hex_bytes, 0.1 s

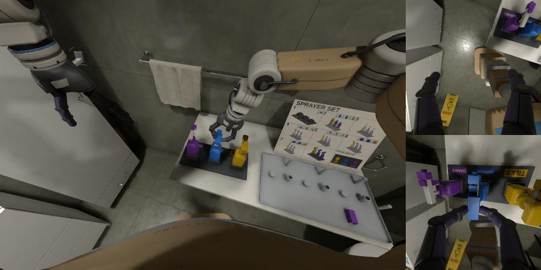R 69 457 334, -24 97 7, 94 25 -24, 17, tips 0 -17 145, 0 17 146. L -268 258 242, 0 100 0, 100 0 3, 126, tips 0 75 146, 0 -74 147. Base. Camera 684, 0 79 61, 100 0 0

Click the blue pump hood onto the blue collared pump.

8027ED8027E18017FDFBA800800800800800800800800800800800800000800800800800800800800800800
